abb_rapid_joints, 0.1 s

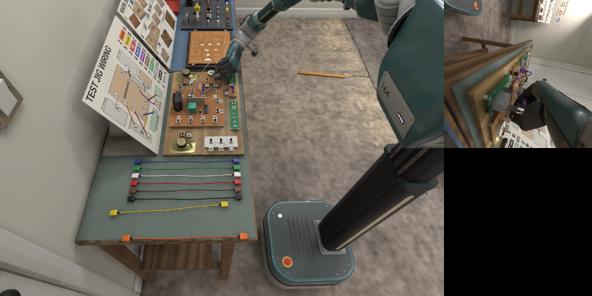R joints 53 71 -116 49 24 71 -28, 446 -496 832, 83 16 -54, -19 98 0, 3, tips 18 34 124, 18 60 125, 7 45 63, -10 43 56, -22 42 51. Torso joints 779. Base. Camera 455 369 1550, -3 -57 -82, -100 3 1
MoveAbsJ [53.1,70.7,-116.3,49.2,23.9,71.3,-28.0], vmax, fine, tool0;
g_MoveTo 2.7;
Set_thumb [18.3,34.5,124.4];
Set_index [18.5,59.7,125.2];
Set_middle [6.8,44.6,62.8];
Set_ring [-10.1,42.7,55.9];
Set_little [-21.7,41.5,51.1];
Set_torso [779.0];
Set_base [0.0,0.0,0.0];

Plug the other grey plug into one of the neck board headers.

MoveAbsJ [52.6,70.3,-116.2,48.7,24.2,71.5,-28.2], vmax, fine, tool0;
g_MoveTo 0.0;
Set_thumb [21.3,58.8,114.9];
Set_index [19.9,37.9,115.4];
Set_middle [6.8,44.6,63.1];
Set_ring [-10.3,42.3,56.2];
Set_little [-21.1,40.7,51.9];
Set_base [0.0,0.1,0.0];
